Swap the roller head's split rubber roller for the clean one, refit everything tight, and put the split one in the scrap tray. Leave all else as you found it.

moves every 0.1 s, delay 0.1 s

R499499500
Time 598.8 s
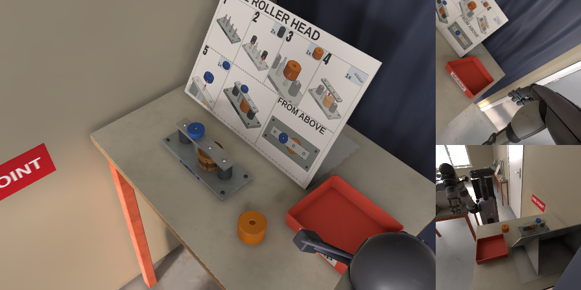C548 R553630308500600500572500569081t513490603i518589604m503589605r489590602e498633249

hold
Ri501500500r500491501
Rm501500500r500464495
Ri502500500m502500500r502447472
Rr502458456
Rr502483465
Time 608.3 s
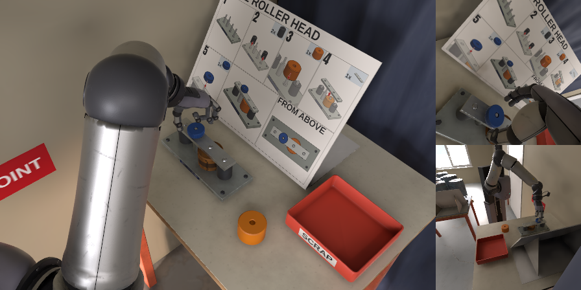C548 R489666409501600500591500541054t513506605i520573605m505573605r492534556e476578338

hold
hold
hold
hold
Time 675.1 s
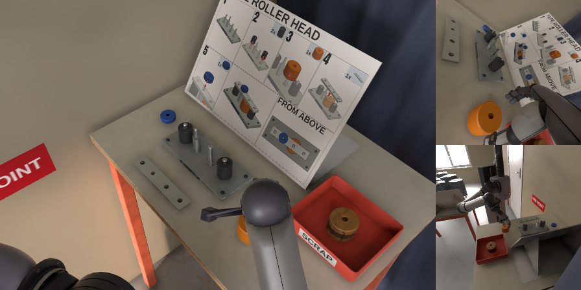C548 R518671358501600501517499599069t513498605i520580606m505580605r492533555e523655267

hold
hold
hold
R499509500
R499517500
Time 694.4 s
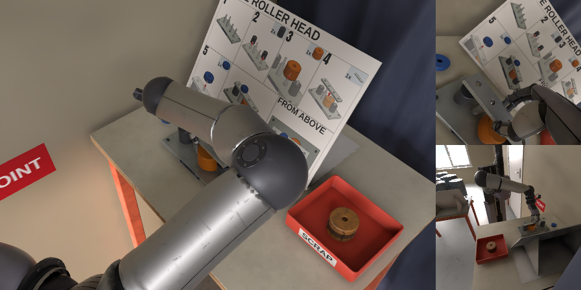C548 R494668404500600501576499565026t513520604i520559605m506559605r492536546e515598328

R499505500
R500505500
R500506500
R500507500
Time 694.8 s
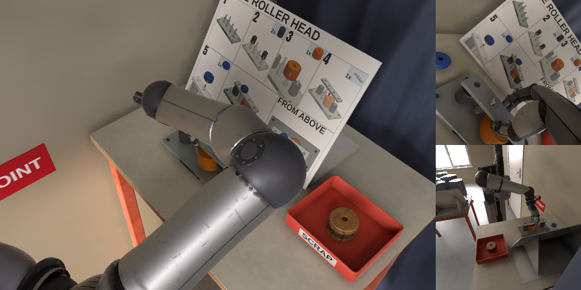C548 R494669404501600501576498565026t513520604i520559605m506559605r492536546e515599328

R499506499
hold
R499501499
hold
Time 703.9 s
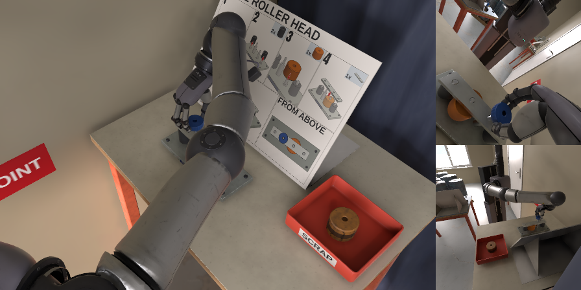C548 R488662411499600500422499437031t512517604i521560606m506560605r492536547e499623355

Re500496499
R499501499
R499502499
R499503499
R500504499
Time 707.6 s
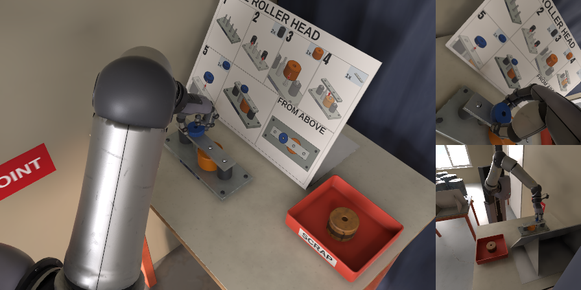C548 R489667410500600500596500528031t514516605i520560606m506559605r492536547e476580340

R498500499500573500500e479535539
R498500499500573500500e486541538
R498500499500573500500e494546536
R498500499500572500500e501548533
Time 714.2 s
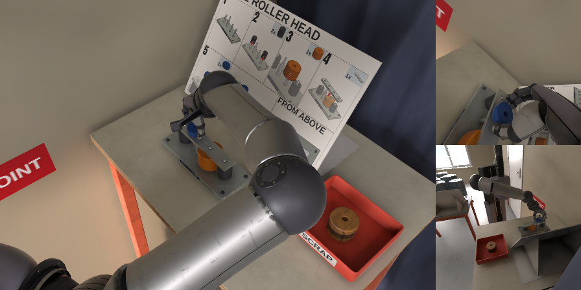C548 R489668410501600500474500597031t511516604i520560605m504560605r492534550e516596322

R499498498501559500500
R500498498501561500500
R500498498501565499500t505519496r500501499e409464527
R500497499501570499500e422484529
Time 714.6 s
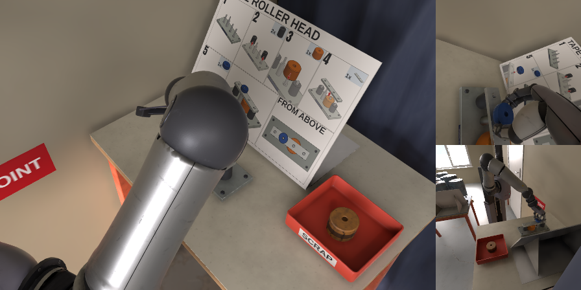C548 R489668410500600500537501593030t510517604i520560605m504561605r492534548e489577329

R500497499501574499500e436499531
R499498499501576499500e448511534
R498498499500576499500r500501499e459520537
R498498499500576499500e470528538
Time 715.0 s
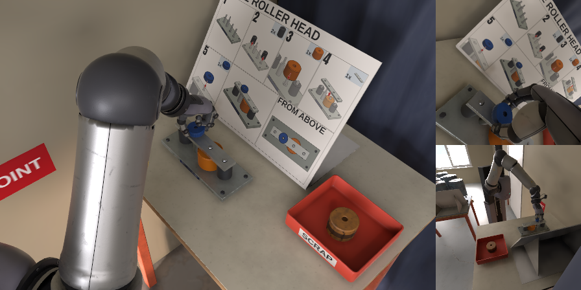C548 R489667410500600500593500538031t512516604i520560605m505559605r492535547e471578339

R498498499500576500500e479535539
R498498499500576500500e488541539
R497498499500576500500e496546538
R497498499499576500500
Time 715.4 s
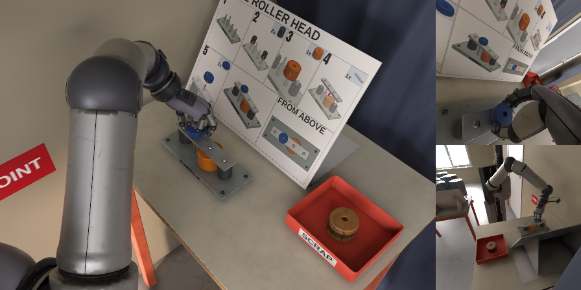C548 R489667410500600501586500449030t512516604i520560605m504559605r492536547e466589351

R497498499499570500500
R497498499499558500500
R498497499499541500500
hold
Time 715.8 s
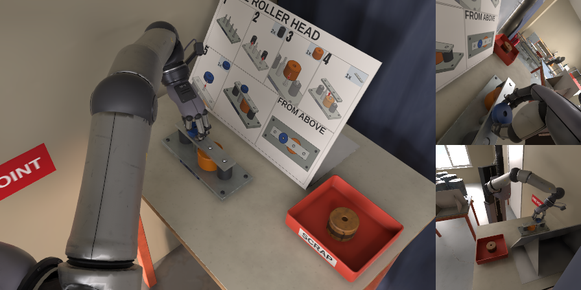C548 R489667410500600500544500410030t512517604i520560605m504560605r492536547e469603359

R498497499500511500500
hold
hold
hold
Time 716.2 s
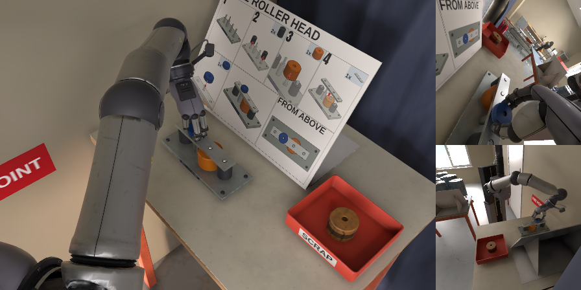C548 R488667410500600500535500407030t513517605i520560605m504560605r492536547e470605360

hold
R499498499500493500500t501510498i499494499m501496499
R499497499500484500500t500499500i500499500m500499500
R499497500500465500500t500498500i500501500m500501500
R499498500500448500500t499498500i500503500m500503500
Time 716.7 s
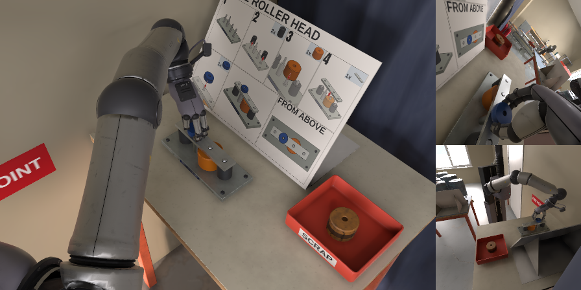C548 R488667410500600500548500412034t513515605i520562606m504561606r492536547e468602359

R499499500500435500500t499497500i500503500m500504500
R499499500500429500500t500494500i500506500m500507500r500499502e489452468
R499499499500427499500t500496500r500499504e497453464
R499499499500427499500m501503500r500498505e506457462
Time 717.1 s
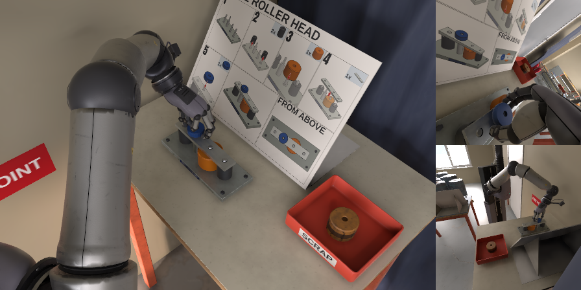C548 R489667410500600500594500466045t513510605i520568606m505568606r492535549e464588350

R499499499500426500500r500499505e513462461
R498499499500426500500r500500504e521468462
R498499498500426500500r500500503e530474463
R498499498500427500500e540481465
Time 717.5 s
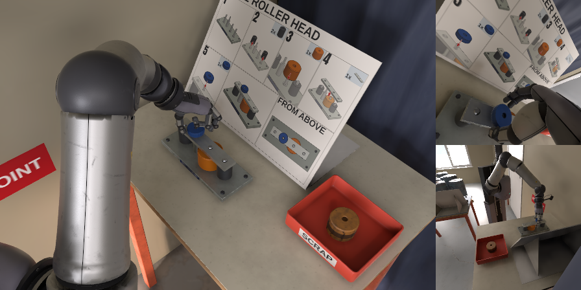C548 R490667410501600500590499544046t513510605i520569606m506569606r492534554e470577338

R497500498500427500500e553491468
R497500499500428500500
R497500499500432500500
R498500500500436500500
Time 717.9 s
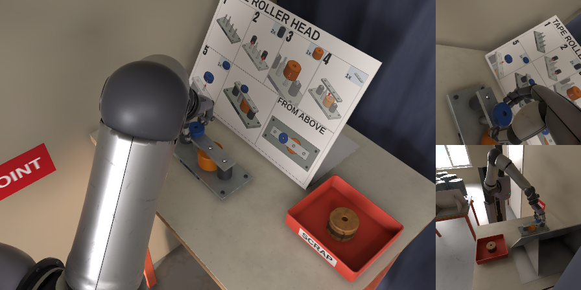C548 R489667410501600500533500594046t513510605i520569606m506569606r492534555e488576329

R499500500500441500500e601565473
R501499501501443500500
R504498500501444501500
R504498499501440500500
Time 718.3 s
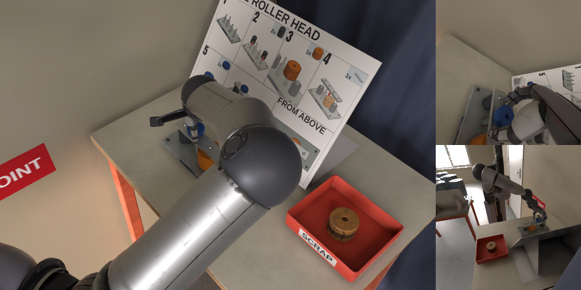C548 R489667410501600500471501596046t513510605i520569606m506569606r492534555e516596322

R503498499501436500500
R501499499501431501500
R500499500501428501500
R498499500500426502500
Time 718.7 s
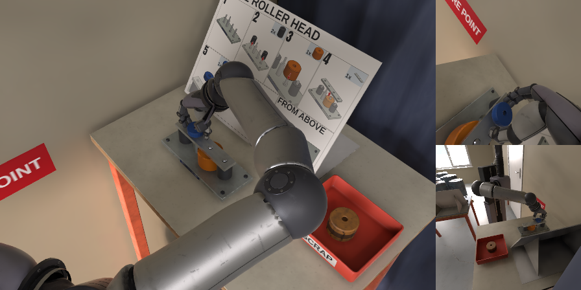C548 R490667410501600500416501555046t513510605i520569606m506569606r492534555e522612328

R497498500500425501500
R497499500500425501500
R497499499500426501500
R497499499500432501500
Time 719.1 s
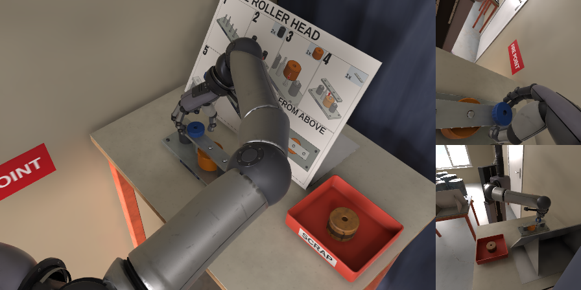C548 R489667411500600500402500478046t513510605i520569606m506569606r492534555e510618345

R497499498500441500500
R498498498500458500500
R499498498500475499500
hold
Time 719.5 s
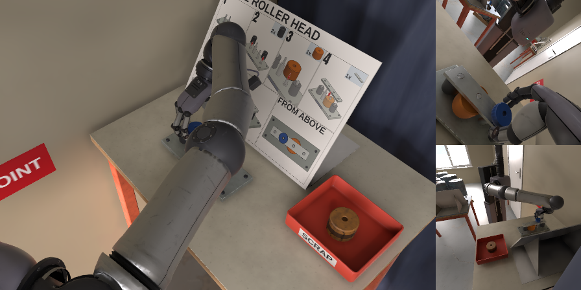C548 R489667410498600500428499431046t513510605i520569606m506569606r492534555e498621355

R499499499
hold
hold
R499499500500502499500t500505500i500495500m500494500
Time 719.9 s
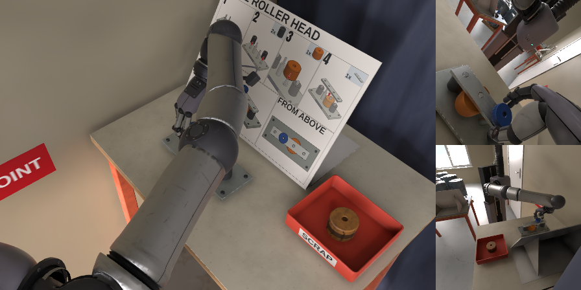C548 R489667410499600500429500429046t513510605i520569606m506569606r492534555e497621356

R499499499500505499500
R499499499500510499500t500505500i500494500m500494500
R499499499500515500500t500504500i500494500m500494500e515501491
R499499499500526500500t500499500i500494500m500494500
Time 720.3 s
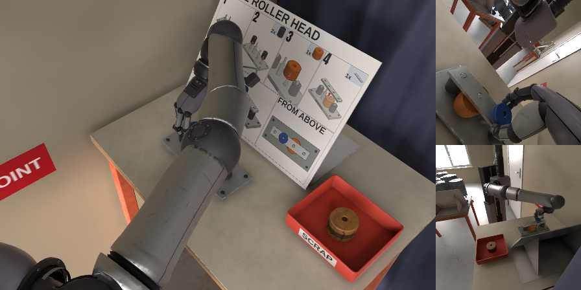C548 R489667410500600500424500435035t512514605i520562606m506562606r492534555e499620355

R499500500500537500500t500499500i500493500m500499500
R500500500500552500500t501508499i499496499m500497498
R500500500501564500500t502516497i498493498m499492497r500500498
R501499500501572501500t502521495i498490497m499489496
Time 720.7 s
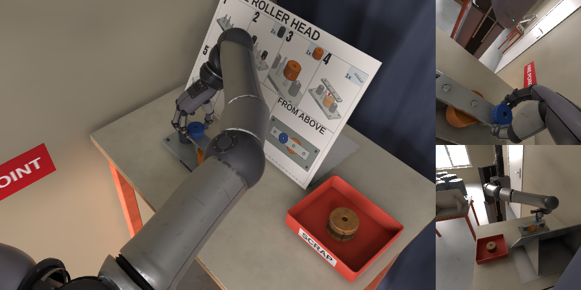C548 R489667411501600500401501487031t512516604i520560606m505561605r492534554e510618345

R500499499501575501500i498489497r500500497e543485440
R500499499501577501500t501518496e534482442
R499499499501576501500i498488497r500500498
R500499499502573502500r500500498
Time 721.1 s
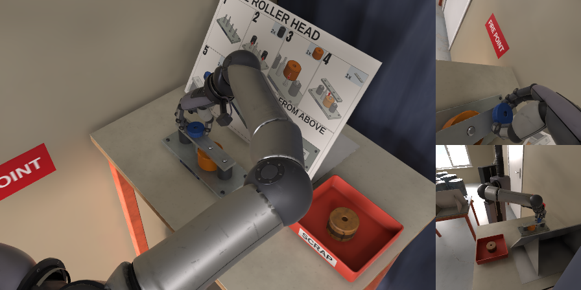C548 R489667410502600499422502563030t512517604i520560606m505561605r492534551e522612328

R499499499502569502500
R498499499502565502500r500500498
R498499499502561501500e447424501
R499499499501559500500
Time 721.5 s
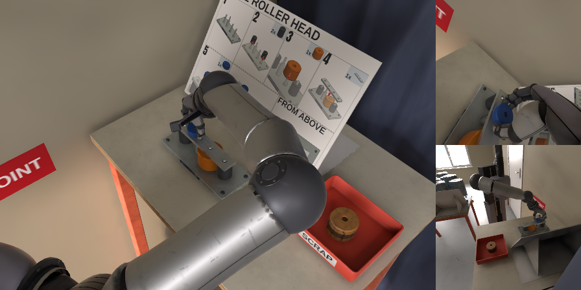C548 R489668410500600500481500598030t509517604i520559605m505560605r492534549e516596322

R500498498501559500500t504518496i499490498r500501498
R501498498501562500500e396443525
R502498498501566499500
R502498498501570499500
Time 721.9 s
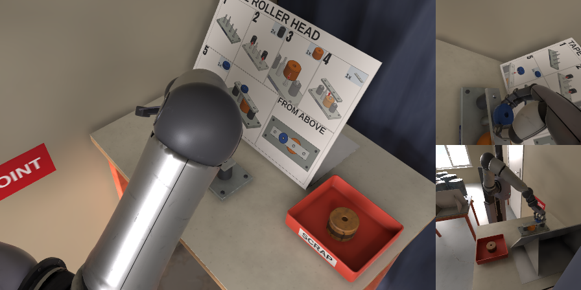C548 R489668410499600499537501593030t509517604i521559606m505561605r492535547e487576329

R501498498501574498500t506517496i498489497m500488496r499501500
R500498498501576498500e447513533
R499498498500577498500e460522536
R498498498500577499500e473530538
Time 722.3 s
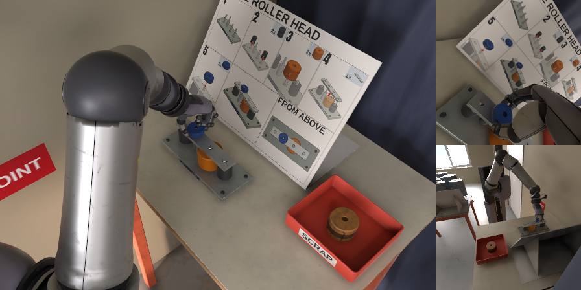C548 R489667410500600500593500538030t513516604i521559606m505560605r491536547e468578339

R498498499500576500500e481536539
R497498499500576500500t501519495m500491497r500501499e490542539
R497498499500576500500e499547538
R498498499500576500500e508551536
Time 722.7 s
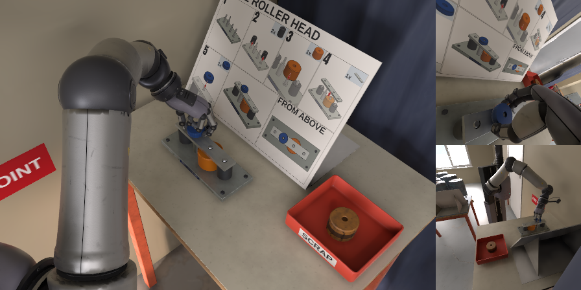C548 R489667410500600500585500448030t512517604i521559605m505560605r491537547e464590351

R498498499499569500500e512550531
R498498499499557500500
R498498499499540500500
hold
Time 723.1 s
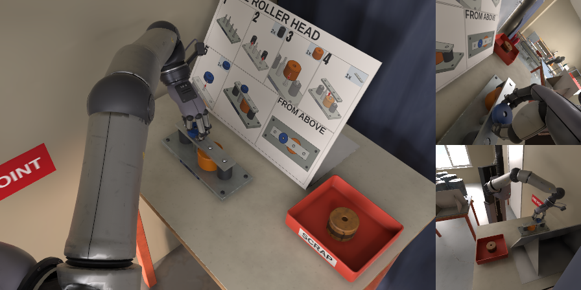C548 R489667410500600500544500410030t512517604i521559605m505560605r491537546e468604359

R499498499500510499500
hold
hold
hold
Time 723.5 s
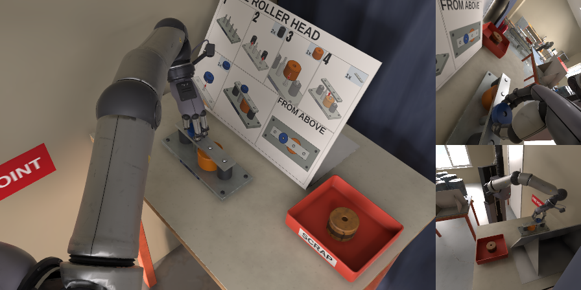C548 R489668410500600499536499407030t512517604i521559605m505560605r491537546e469606360

R499498499500500500500
R499498499500496500500t501509499i499494499m500495499
R498498499500490500500t500501500i500500501m500499500
R498498499500476500500t500499500i500502500m500501500
R499499500500457500500t500498500i500502500m500503500
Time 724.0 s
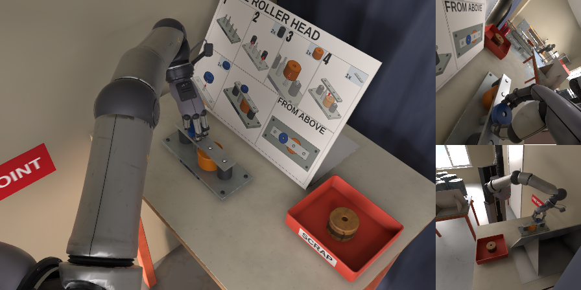C548 R489667410500600499549499413034t513515604i521562606m505562606r491537546e468604360

R499499500500441500500t499497499i500503499m500504499
R499499499500432500500t499493499i500507499m500507499r500499502e484451469
R499499498500428500500t500496500i499507499r500498505e490451464
R499499498500427500500i499504500m501503500r501498506e499454462
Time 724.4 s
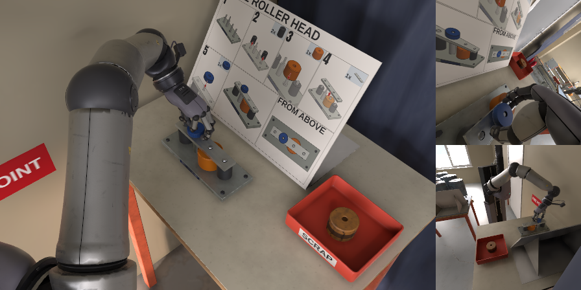C548 R489667410500600500590500457045t512510604i521568605m505568605r491535549e462590352

R499499498500426500500r501498505e506459461
R498499499500426500500r500499504e514464462
R498500499500426500500e522470463
R497500499500427500500e532477466
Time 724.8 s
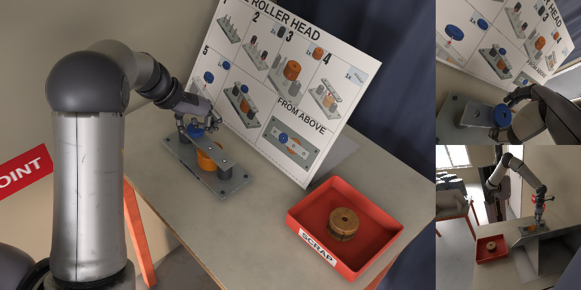C548 R490667410501600500590499543046t512510604i520569605m506569605r491533555e465578340

R498500498500427500500r500500501e545484468
R497500498500427500500e564495469
R498500499500429501500e586510469
R497500500500434501500e603531469
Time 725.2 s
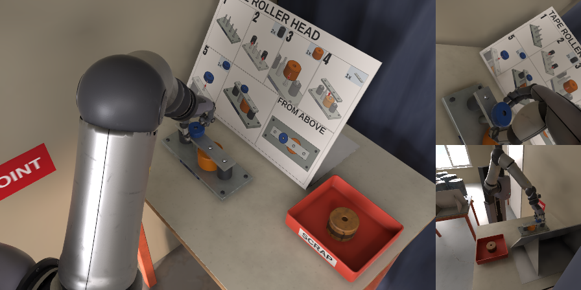C548 R489668409501600499542501591046t512510604i520569605m506569605r491533555e483575330

R499499501501439500500e609554470
R500499501501442500500e602573474
R502498500501442500500e582581481
R504498499501441500500
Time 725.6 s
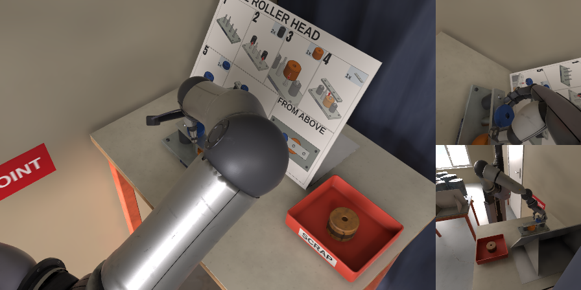C548 R488668410501600499478501598046t512510604i520569605m506569605r491533555e514593323

R504498499501437501500
R502498500501433501500
R501498500501429501500
R499498500501426501500
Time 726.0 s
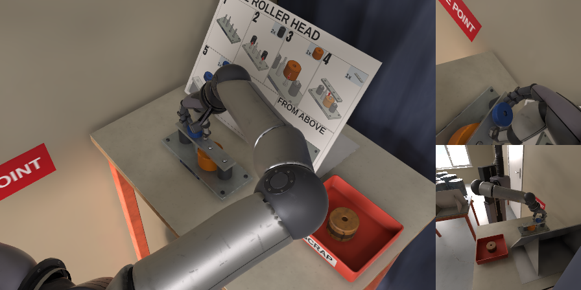C548 R490668410501600499421502561046t512510604i520569605m506569605r491533555e522611326

R498498500501425502500
R497498500500425502500
R497499499500426501500
R497499499500429500500
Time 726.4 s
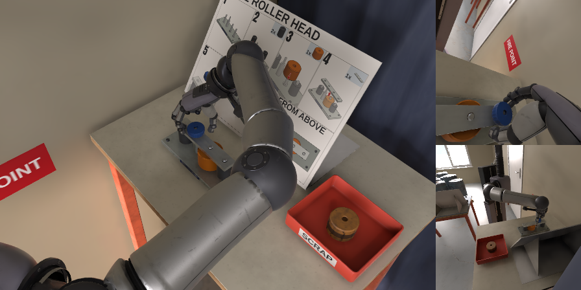C548 R490667411500600500401500486046t512510604i520569605m506569605r491533555e512618343

R497499498500437500500
R497498498499450500500
R498499498499468499500
hold
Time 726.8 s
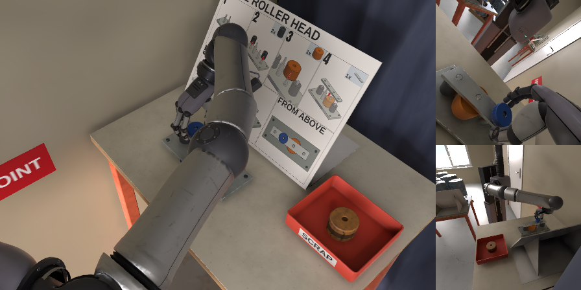C548 R489667411498600500426499433046t512510604i520569605m506569605r491533555e498621355

R499499499
hold
hold
hold
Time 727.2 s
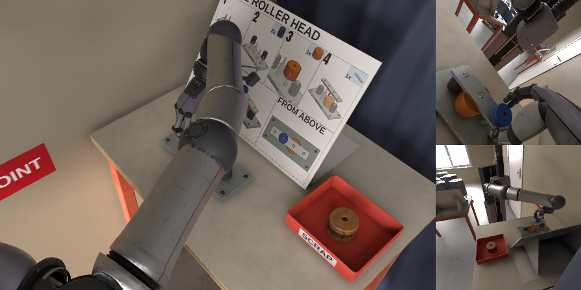C548 R489667410499600500429499429046t512510604i520569605m506569605r491533555e496621356

R499499500500502500500t500505500i500495500m500495500
R500499500500505500500
R500499500500510500500t500505500i500495500m500495500
R499499499500515500500t500504500i500495500m500495500e516500490
R499499499501526500500t500504500i500495500m500495500
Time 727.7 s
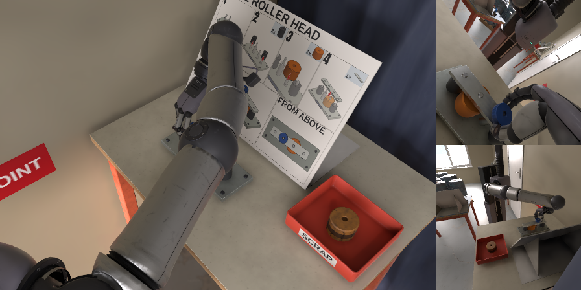C548 R489667411500600500425499434036t512515604i520563605m505563605r491533555e498621355

R499500499501537500500t500499500i500499500m500495500
R500499499501552499500t501506499i499497499m500498499
R500499500500564500500t502514497i499494498m499495498r500500498
R500499500500572501500t503521495i499490498m499491497
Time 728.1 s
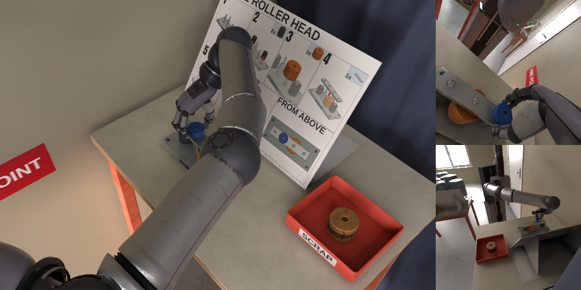C548 R489668411501600501403501477033t512517604i520562605m506562605r491533555e510618345

R499498499500575501500t503519496r500500497e542485441
R499498499501576501500i499489498m500489497
R498498499501576501500r500500498
R498498499502573502500r500500498
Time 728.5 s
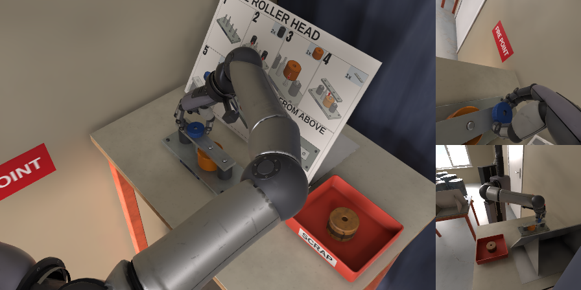C548 R490668411502600499411502546031t512518604i520562605m505562605r491533552e522612328

R497499499502569502500r500500498
R496499499502565501500e466431489
R496499499502562501500t502519495r500501498e438418504
R498499499501560500500e408414516
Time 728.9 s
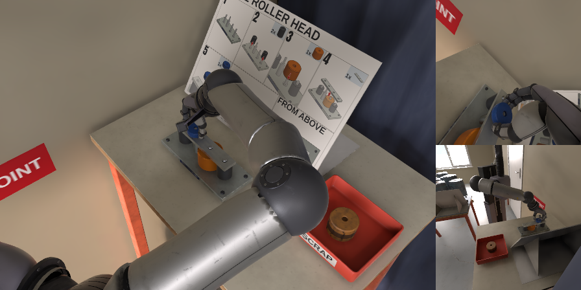C548 R489668410501600499466501594031t510516604i520560605m505560605r491534550e515594323

R500499498501561500500t506521495i499492498m500491497r500501498e384425525
R502498498501563499500e379447528
R502498498501567499500t509520495r500501499e389471528
R502498499501571499500e409492528
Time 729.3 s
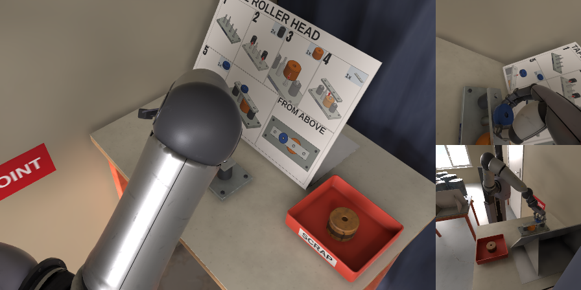C548 R489668410500600499530501595031t509518604i520560605m506562605r491535548e481575331

R501498499501574498500e429507529
R500499499501576498500e447517531
R499499500501577498500e466525534
R498499500500577499500e486531536
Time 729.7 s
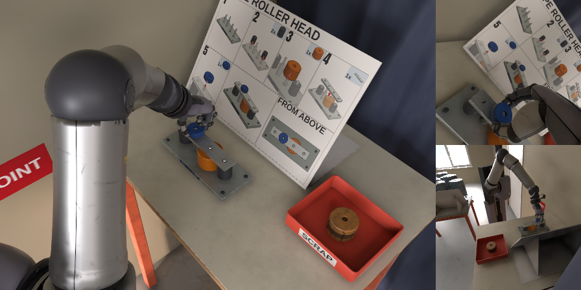C548 R489668410500600500589500546031t514517604i521561605m506561605r491535547e463578340

R498499500500576500500e500537538
R499499499500576500500e506543539
R499499499500576500500e509548538
R499499499499577500500e513552536
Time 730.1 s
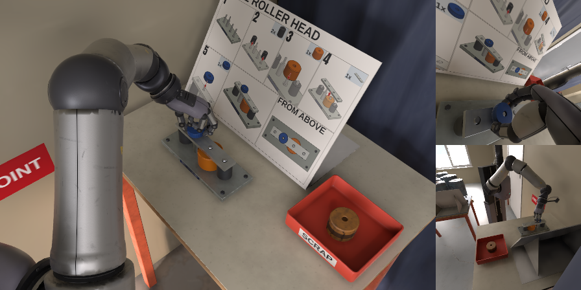C548 R489668410500600501594500466031t514517604i520560605m506561605r491535547e463590351

R499499499499569500500t502519495r500501499e516550530
R499499499499557500500e515543523
R499498499499539500500
hold
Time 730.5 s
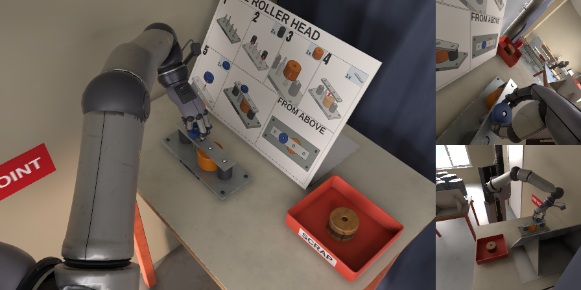C548 R489668410500600500548500412031t514517604i520560605m506561605r491536547e467603360

hold
R499498499500503500500
hold
hold
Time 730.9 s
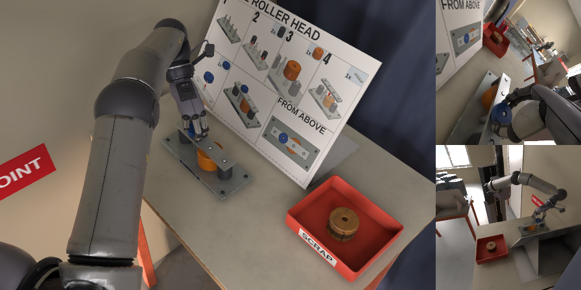C548 R489668410500600500536500407031t514517604i520561605m506561605r491536547e468605360

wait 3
R500498498
hold
Rt501519495
hold
hold
